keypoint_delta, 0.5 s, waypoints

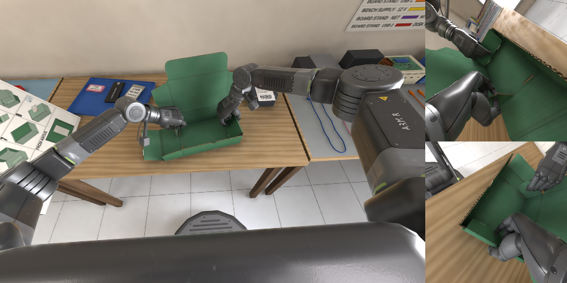R 83 579 446, 33 94 8, -91 34 -21, 18, tips 15 25 124, 15 72 125, 7 43 71, -10 40 63, -21 39 57. L -149 580 420, -2 96 29, -97 4 -23, 0, tips 16 -37 106, 19 -51 108, 6 -45 62, -10 -43 56, -22 -42 51. Base. Head -3 58. Camera 1405, 0 85 52, 100 0 0

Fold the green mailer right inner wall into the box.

R488516498519487503542487508t501506499i501493499m500500500r500500499l499500501 L500501500495500499504500502t502482488i504516488m500500500r500500500l501501501 B500500500
